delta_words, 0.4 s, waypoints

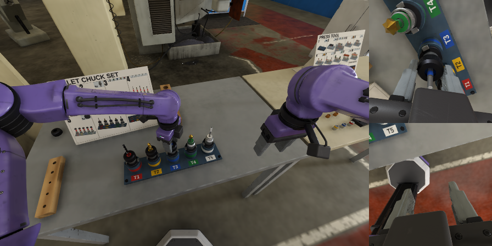R 247 369 228, 0 100 1, 98 0 19, 59. L -52 490 321, 0 100 0, -39 0 -92, 42. Base. Head 0 49. Camera 1472, 0 75 66, 100 0 0

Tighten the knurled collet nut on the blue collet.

R right 0 tipaway 0 L right 0 cw 9 close 5 B500500500
